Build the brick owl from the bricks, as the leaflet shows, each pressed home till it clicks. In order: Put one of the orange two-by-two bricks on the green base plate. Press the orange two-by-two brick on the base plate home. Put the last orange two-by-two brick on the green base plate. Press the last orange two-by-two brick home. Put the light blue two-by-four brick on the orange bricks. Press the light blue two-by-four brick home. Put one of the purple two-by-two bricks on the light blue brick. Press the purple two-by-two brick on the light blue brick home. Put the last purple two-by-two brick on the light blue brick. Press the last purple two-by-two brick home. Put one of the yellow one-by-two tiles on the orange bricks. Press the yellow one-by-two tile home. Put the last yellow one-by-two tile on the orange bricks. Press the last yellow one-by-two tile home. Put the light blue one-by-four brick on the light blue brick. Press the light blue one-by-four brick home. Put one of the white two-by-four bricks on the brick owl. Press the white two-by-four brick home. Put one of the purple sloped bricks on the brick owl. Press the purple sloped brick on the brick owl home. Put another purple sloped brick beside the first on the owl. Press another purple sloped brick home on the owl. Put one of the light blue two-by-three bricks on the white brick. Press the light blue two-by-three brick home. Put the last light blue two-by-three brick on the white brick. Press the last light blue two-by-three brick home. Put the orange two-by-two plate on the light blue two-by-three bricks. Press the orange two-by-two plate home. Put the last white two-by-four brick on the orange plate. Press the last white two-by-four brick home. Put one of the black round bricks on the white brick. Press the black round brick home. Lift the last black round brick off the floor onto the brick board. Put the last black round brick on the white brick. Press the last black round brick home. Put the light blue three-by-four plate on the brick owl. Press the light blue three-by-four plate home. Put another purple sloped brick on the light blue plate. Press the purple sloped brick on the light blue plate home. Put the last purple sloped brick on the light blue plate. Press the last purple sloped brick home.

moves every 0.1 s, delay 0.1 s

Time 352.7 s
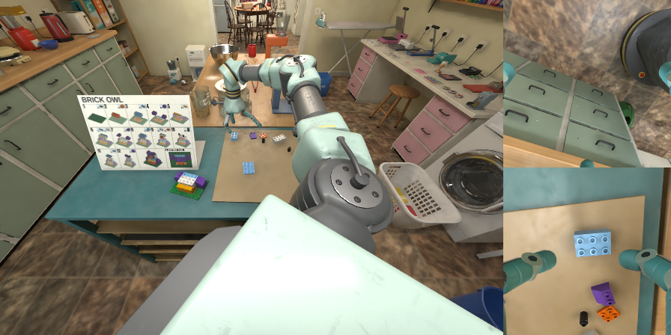C550 R480623417500600500557500582116t500458646i537522647m402557626e530549370 L372586192500600500558500582142t500582647i571459647m429459647e398546130 E446550

R501512502
hold
hold
hold
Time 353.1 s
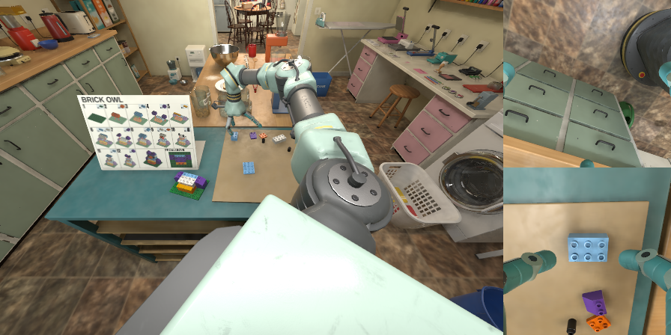C550 R480627418500600500552500585116t500458646i537522647m402557626e529551370 L372586192500600500558500582142t500582647i571459647m429459647e398546129 E446550

hold
R502507499
R502514500
R502518500500501500500
R502516500
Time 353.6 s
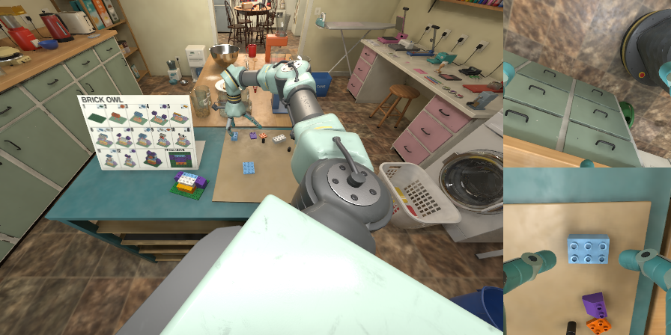C550 R480629418500600500552500585116t500458646i537522647m402557626e528553370 L372586192500600500558500582142t500582647i571459647m429459647e398546130 E446550

R502514499
R501512499
R501511499
R501510499
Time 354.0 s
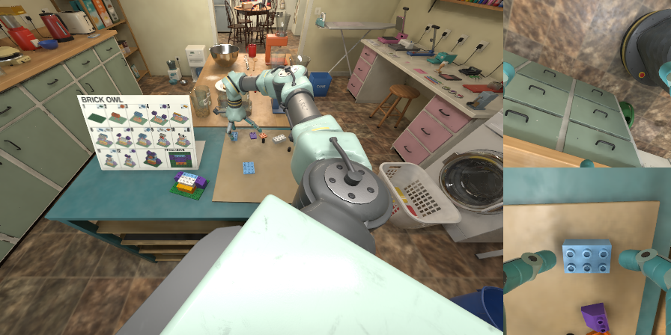C550 R481634418500600500553500585116t500458646i537522647m402557626e528555370 L372586192500600500558500582142t500582647i571459647m429459647e398546129 E446550

R501507499
hold
hold
hold
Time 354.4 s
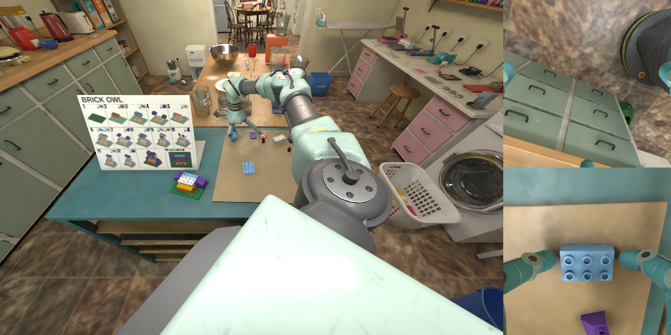C550 R481637418500600500553500585116t500458646i537522647m402557626e527556370 L372586192500600500558500582142t500582647i571459647m429459647e398546130 E446550

hold
Rt500509500i491494501
Rt500511500
Ri490494500
Rt500506499i489494499
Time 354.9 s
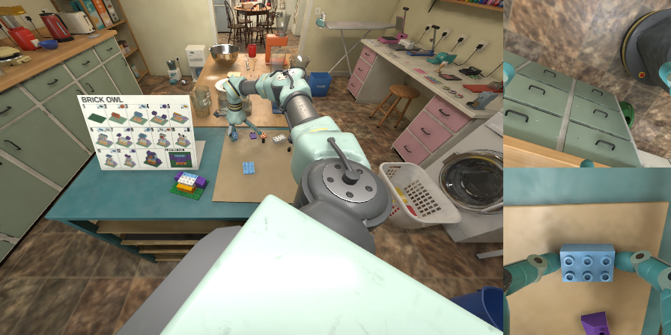C550 R481637418500600500553500585106t500466647i531518648m402557626e527556370 L372586192500600500558500582142t500582647i571459647m429459647e398546130 E446550

Rt500510496i489493498
Rt500511496
Rt500513495
Rt500514495
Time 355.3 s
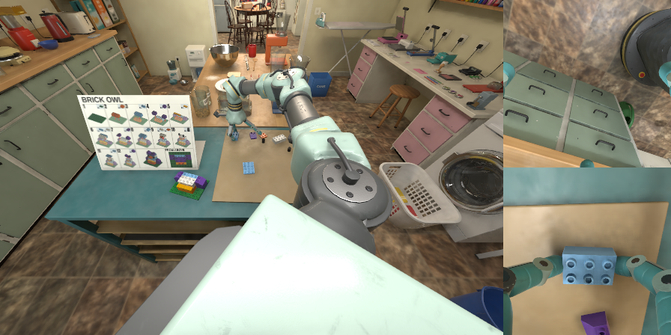C550 R481637418500600500553500585103t500469646i527521648m402557626e527556370 L372586192500600500558500582142t500582647i571459647m429459647e398546130 E446550

Rt500515495
hold
hold
R501497499
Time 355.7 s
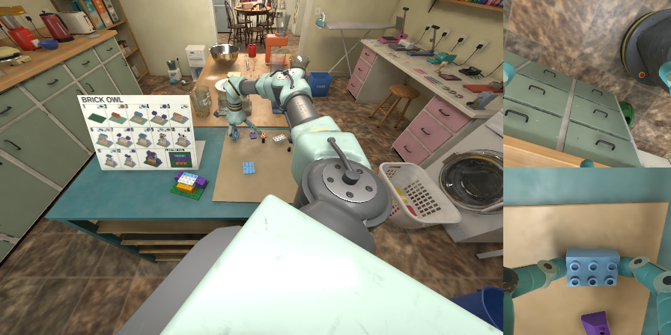C550 R481637418500600500553500585102t500473645i528523649m402557626e527556370 L372586192500600500558500582142t500582647i571459647m429459647e398546130 E446550

R501495499
R500492499
R500488499
R500484499
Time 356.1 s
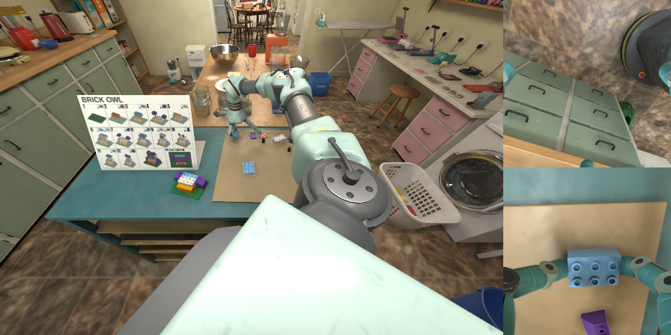C550 R481636418500600500553500585102t500474644i529524649m402557626e528555370 L372586192500600500558500582142t500582647i571459647m429459647e398546130 E446550

R501481499
R501478499
R501478499
R501482499
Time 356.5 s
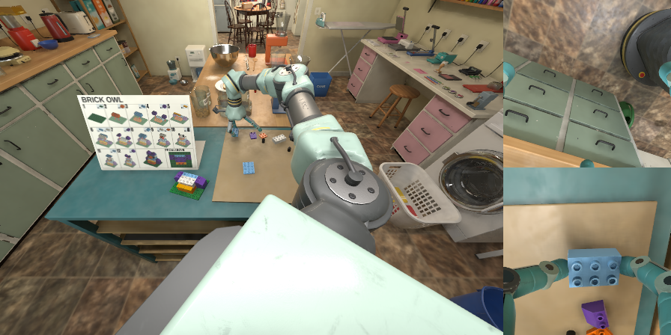C550 R481630418500600500553500585102t500474644i529524649m402557626e529552370 L372586192500600500558500582142t500582647i571459647m429459647e398546130 E446550

hold
hold
hold
hold
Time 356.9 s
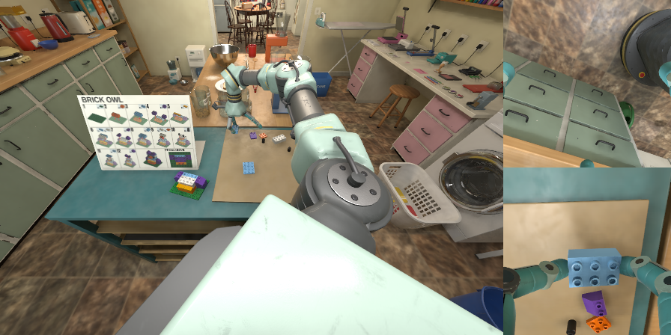C550 R481627418500600500553500585102t500474644i529524649m402557626e529551370 L372586192500600500558500582142t500582647i571459647m429459647e398546130 E446550

R500496492
R500492484501501500500
R500488473501502500500
R501485465
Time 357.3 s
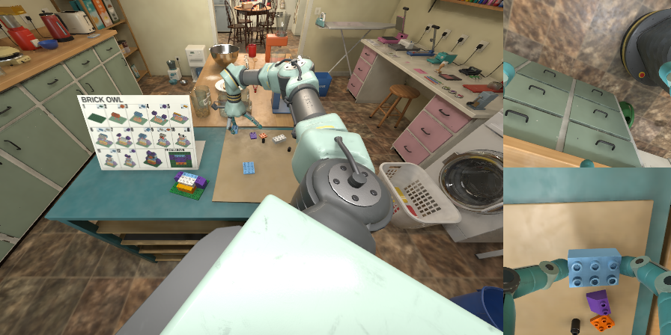C550 R481626415500600501554499584102t500474644i529524649m402557626e533550370 L372586192500600500558500582142t500582647i571459647m429459647e398546129 E446550

R500483455501503500500
R500483448501504500500
R499486443501504500500
R498491440501504500500e521494496
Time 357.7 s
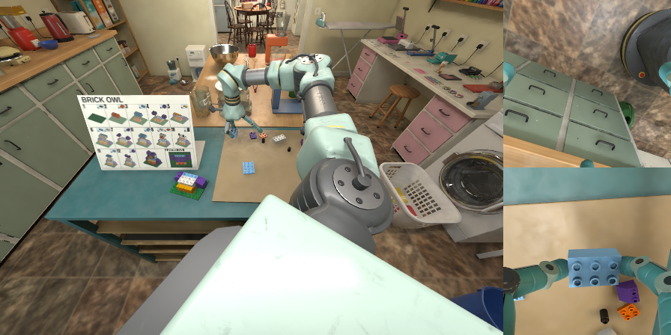C550 R480621400501600502557498582102t500474644i529524649m402557626e542547369 L372585192500600500558500582142t500582647i571459647m429459647e398546130 E446550

R498495439501504500500
R498498438501504500500
R499499438501504500500
R498499438501504500500
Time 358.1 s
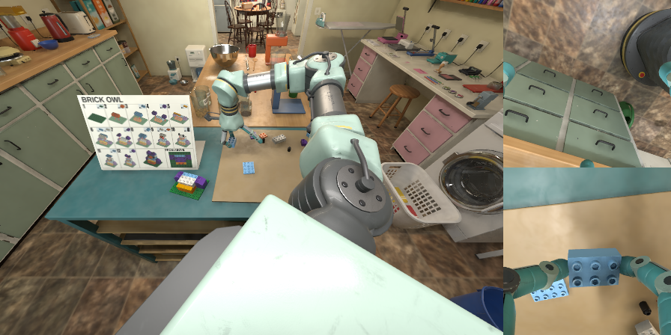C550 R480620381501600504560496580102t500474644i529524649m402557626e548546368 L371585192500600500558500582142t500582647i571459647m429459647e398546130 E446550

R495498439501504500500
R489499442501504500500
R475499451501504500500
R461499461501504500500
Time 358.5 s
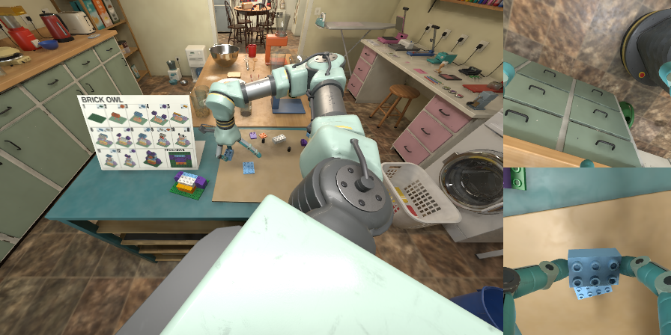C550 R477620363501600506564495577102t500474644i529524649m402557626e545546368 L371585192500600500558500582142t500582647i571459647m429459647e398546130 E446550

R450498471501504500500e440493506
R446499475501504500500
R444498477501504500500
R444498477501504500500
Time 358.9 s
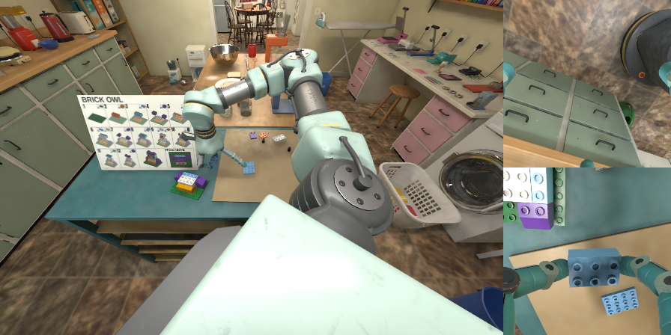C550 R461620355502600507567494574102t500474644i529524649m402557626e526545370 L371586192500600500558500582142t500582647i571459647m429459647e398546130 E446550

R444498478501504500500
R446500479501504500500
R452502481501504500500
R459505484
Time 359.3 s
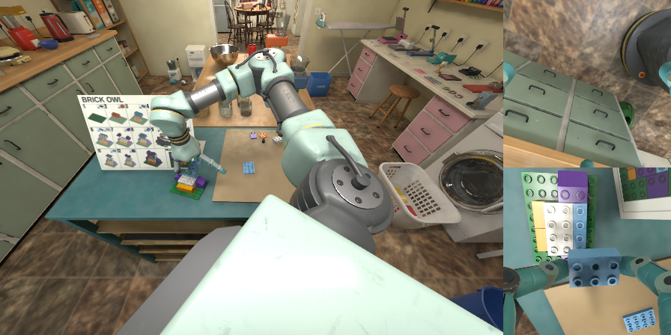C550 R444620348503600508570493571102t500474644i529524649m402557626e507545367 L372586192500600500558500582142t500582647i571459647m429459647e398546130 E446550

R472511489501502501500
R484515493
R493512497
hold
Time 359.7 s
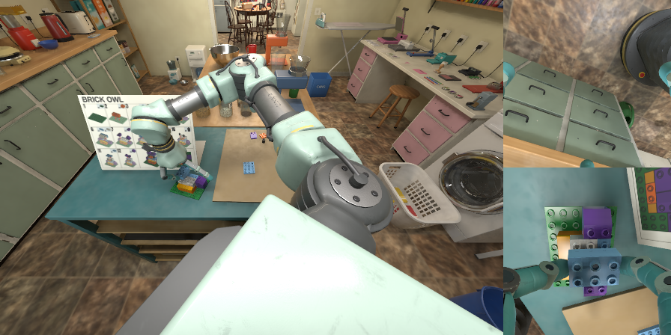C550 R436624345503600509572492569102t500474644i529524649m402557626e499547365 L372586192500600500558500582142t500582647i571459647m429459647e399546130 E446550

R500502500
R501500500
hold
hold
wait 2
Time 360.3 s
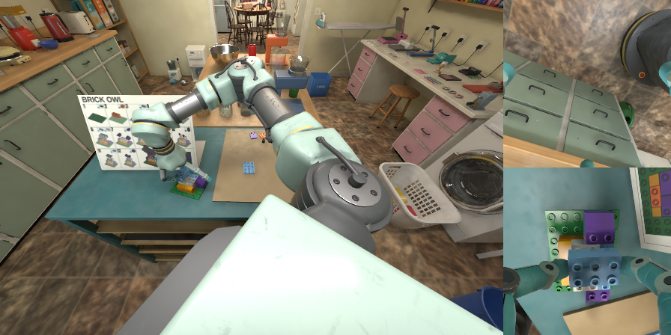C550 R436625345502600509572492569102t500474644i529524649m402557626e498548364 L372586192500600500558500582142t500582647i571459647m429459647e398546130 E446550

R502499501
R503499501
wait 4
R501500501
R501501501
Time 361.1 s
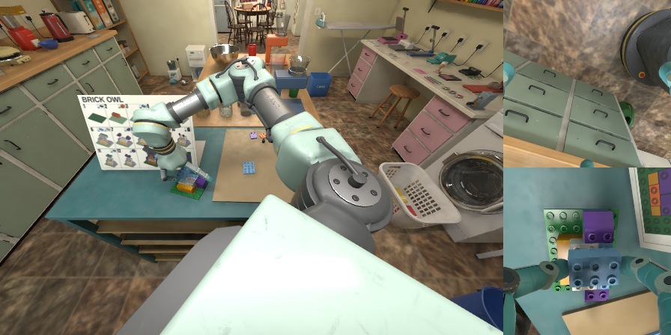C550 R436625345502600509572492569102t500474644i529524649m402557626e499548365 L372586192500600500558500582142t500582647i571459647m429459647e398546130 E446550

R501502501500500499500
R501503501
R501503501
R501503501499501500500
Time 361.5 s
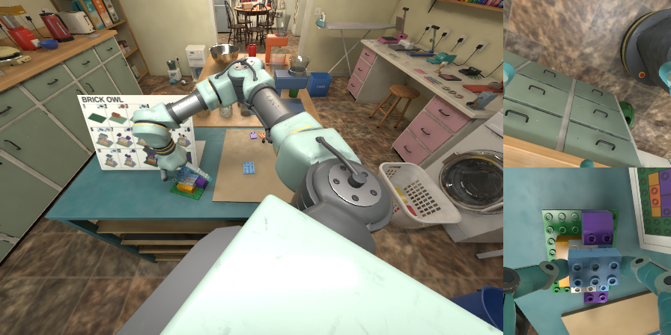C550 R436626346503600509571492569102t500474644i529524649m402557626e498548364 L372586192500600500558500582142t500582647i571459647m429459647e398546130 E446550

hold
hold
R502500500500500500500
hold
hold
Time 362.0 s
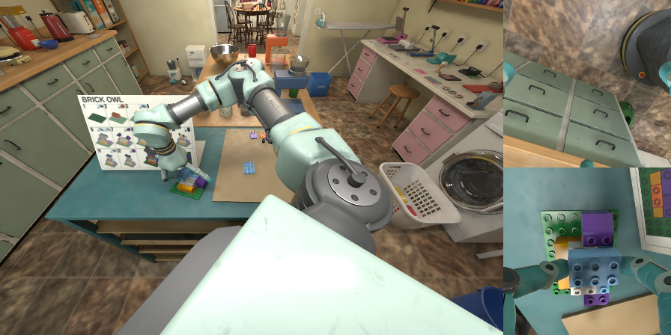C550 R436627346503600508572492569102t500474644i529524649m402557626e498549364 L372586192500600500558500582142t500582647i571459647m429459647e398546130 E446550

hold
hold
R501498499
hold
R501498499500500501500
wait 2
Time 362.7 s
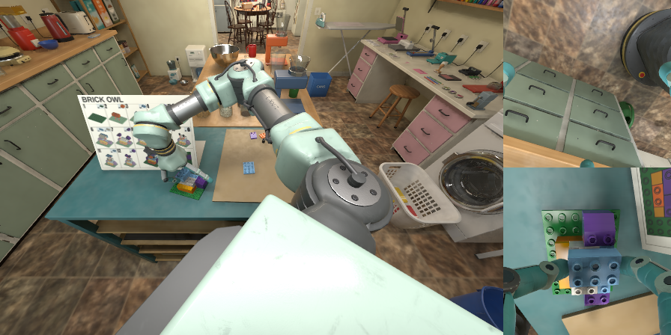C550 R436627345503600508572492569102t500474644i529524649m402557626e498549364 L372586192500600500558500582142t500582647i571459647m429459647e398546130 E446550

hold
R502500500
hold
hold
R502500500
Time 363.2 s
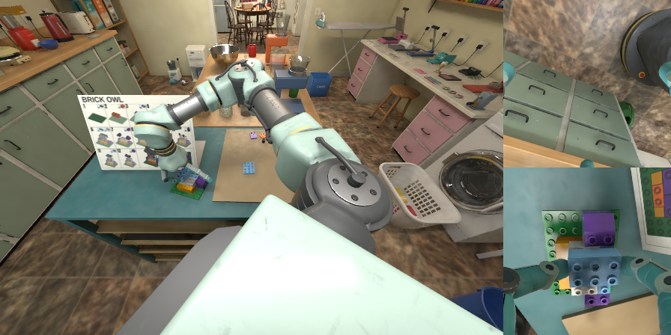C550 R436627345502600508572493569102t500474644i529524649m402557626e498549365 L372586192500600500558500582142t500582647i571459647m429459647e398546130 E446550

R502501500
hold
R502501500
R502501500
hold
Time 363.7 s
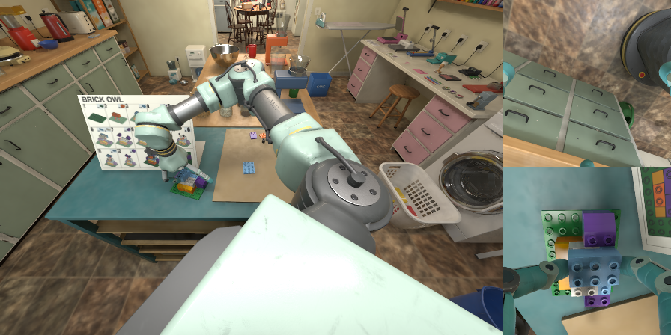C550 R436628345502600508572493569102t500474644i529524649m402557626e499549365 L372586192500600500558500582142t500582647i571459647m429459647e398546130 E446550

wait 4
R502500500
R501499500
hold
hold
hold
Rt500484501i508505500
Ri512507500
Rt500483501i512507500
Rt500490501i506501499
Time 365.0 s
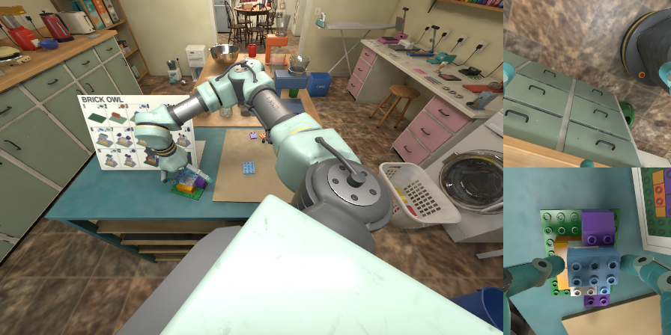C550 R436628345502600508572493569117t500461645i537529649m402557626e498549365 L372586192500600500558500582142t500582647i571459647m429459647e398546130 E446550

Rt500496501i500495498
Rt500500501i498494498
Ri499495498
R502499500t500502500
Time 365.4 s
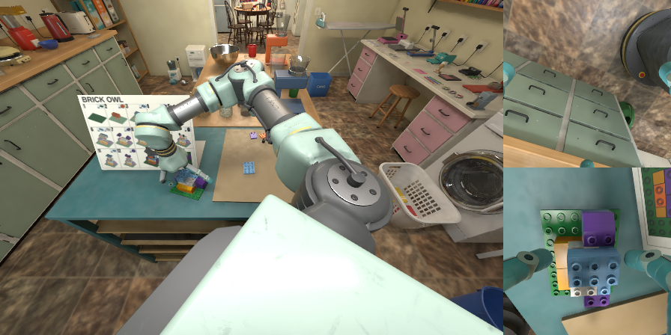C550 R436628345502600508572493569119t500455646i539524647m402557626e498549365 L372586192500600500558500582142t500582647i571459647m429459647e398546130 E446550

Rt500502499
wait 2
R501495500
R501490500
R501485500
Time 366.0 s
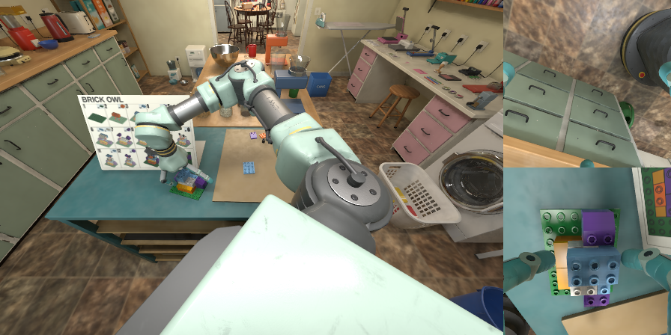C550 R436627345502600508572493569118t500457645i539523646m402557626e499549365 L372586192500600500558500582142t500582647i571459647m429459647e398546130 E446550

R502483500t500500501
R501485502498500501500
R499487505496500502500
R498490507494500502500
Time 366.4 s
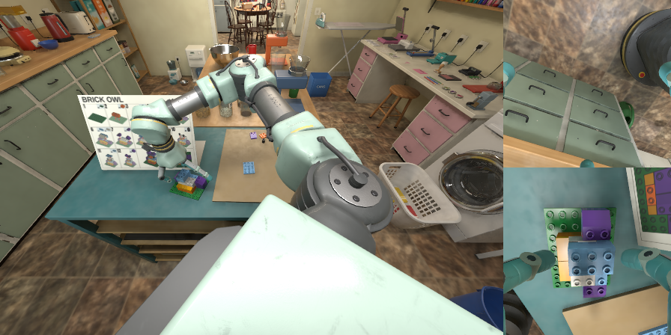C550 R436622346502600507572494569118t500457646i539523646m402557626e500547365 L372586192500600500558500582142t500582647i571459647m429459647e398546130 E446550

R498492507493500502500
R499494505
hold
hold
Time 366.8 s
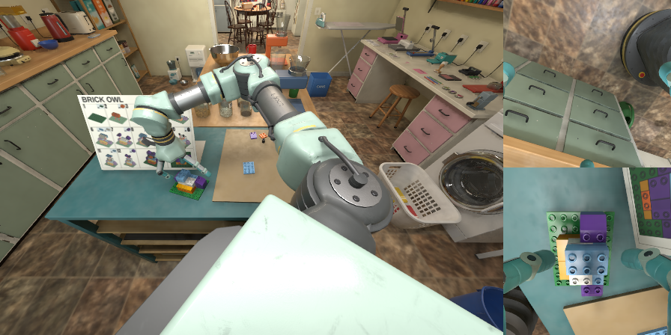C550 R435620347500600501572499570118t500457646i539523646m402557626e502547365 L372586192500600500558500582142t500582647i571459647m429459647e398546130 E446550

hold
hold
Rt500508499i491495501
Rt500511503i494496503
Rt500506504i494496502
